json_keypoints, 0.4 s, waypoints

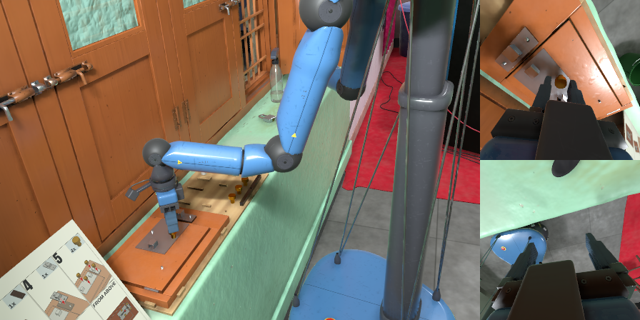R 379 -481 133, 0 0 -100, 0 -100 0, 94. L 454 419 86, 0 0 -100, -72 70 -1, 33. Base. Camera -230 1166 791, 45 -76 -47, -88 -47 -9
{"right": {"points": [379.3, -481.1, 253.1, 379.5, -424.1, 133.1, 379.2, -538.1, 133.1]}, "left": {"points": [453.6, 419.6, 206.3, 435.0, 437.5, 86.2, 473.0, 400.7, 86.5]}, "base": [0.0, 0.0, 0.000]}

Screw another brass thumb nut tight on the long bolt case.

{"right": {"points": [378.7, -481.9, 252.7, 379.0, -425.0, 132.7, 378.8, -539.0, 132.7]}, "left": {"points": [438.1, 342.5, 226.3, 409.3, 348.4, 106.4, 466.7, 336.9, 106.3]}, "base": [-0.1, 0.1, 0.000]}
